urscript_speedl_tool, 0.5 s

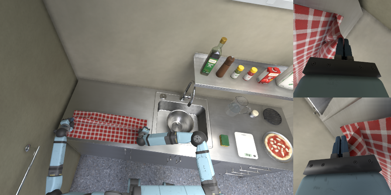R 109 1271 485, 22 60 77, -40 78 -49, 2. L -494 1251 531, 1 54 84, -30 -80 52, 2. Camera 2255, 8 85 53, 100 -9 0

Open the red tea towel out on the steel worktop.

speedl(in_tool([0.029, 0.070, -0.009, -0.02, 0.11, -0.04]), a=5) # right
rq_move(255) # right
speedl(in_tool([0.030, -0.073, -0.010, 0.12, -0.06, 0.06]), a=5) # left
rq_move(255) # left
